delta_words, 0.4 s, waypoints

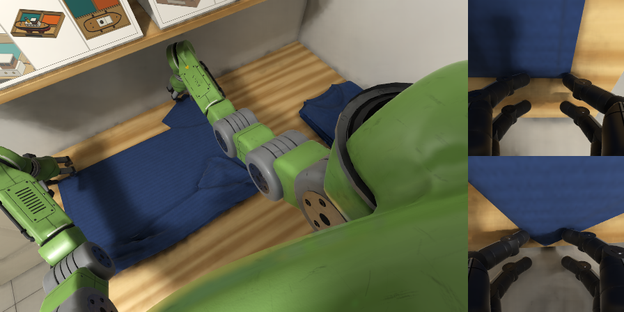R -199 681 642, -19 93 32, -86 0 -51, 37, tips 18 -26 147, 18 26 147, -18 26 147, -18 -26 147. L -571 681 291, -19 93 32, -86 0 -51, 36, tips 19 26 147, 18 -26 147, -18 -26 147, -18 26 147. Base. Camera 1509, 0 89 46, 100 0 0

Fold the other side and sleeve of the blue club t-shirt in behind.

R down 7 away 1 tipaway 0 open 1t500500500i500501500m500501500r500500500 L down 7t500500500i500500500m500500500r500501500 B500500500
